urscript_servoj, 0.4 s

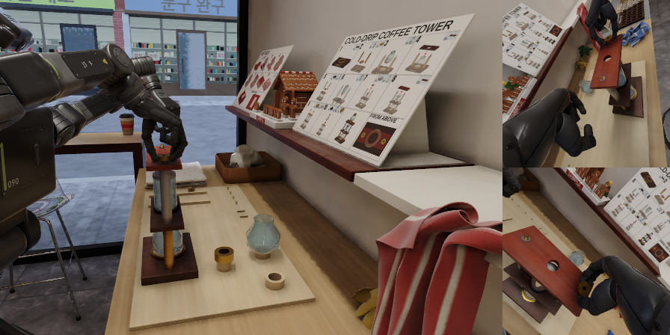R joints 122 30 -87 111 87 -76 59, 436 -14 1092, -1 0 -100, 89 45 -1, 22, tips 14 26 124, 24 64 126, 7 63 125, -10 41 57, -22 40 52. L joints 145 77 -106 126 108 -74 17, 362 253 1093, 0 0 -100, -82 57 0, 11, tips 17 -28 107, 17 -65 108, 7 -43 74, -10 -40 66, -22 -39 59. Torso joints 236. Base. Camera 642 -770 1281, 0 96 -27, 100 1 2
servoj([2.1371, 0.5281, -1.5261, 1.9448, 1.5198, -1.3221, 1.0214]) # right
rq_move(196) # right
set_thumb([0.014, 0.026, 0.124]) # right
set_index([0.024, 0.064, 0.126]) # right
set_middle([0.007, 0.063, 0.125]) # right
set_ring([-0.010, 0.041, 0.057]) # right
set_little([-0.022, 0.040, 0.052]) # right
servoj([2.5383, 1.3452, -1.8521, 2.2047, 1.8862, -1.2947, 0.3035]) # left
rq_move(226) # left
set_thumb([0.017, -0.028, 0.107]) # left
set_index([0.017, -0.065, 0.108]) # left
set_middle([0.007, -0.043, 0.074]) # left
set_ring([-0.010, -0.040, 0.066]) # left
set_little([-0.022, -0.039, 0.059]) # left
set_torso([0.236])
set_base([0.000, 0.000, 0.0000])

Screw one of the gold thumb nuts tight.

servoj([2.3154, 0.2384, -1.6989, 1.7997, 1.5969, -1.7146, 1.9266]) # right
rq_move(235) # right
set_thumb([0.019, 0.039, 0.121]) # right
set_index([0.023, 0.057, 0.124]) # right
set_middle([0.006, 0.059, 0.123]) # right
set_ring([-0.010, 0.041, 0.056]) # right
set_little([-0.022, 0.041, 0.051]) # right
rq_move(225) # left
set_thumb([0.017, -0.028, 0.106]) # left
set_little([-0.021, -0.039, 0.059]) # left
set_base([0.000, 0.000, -0.0002])
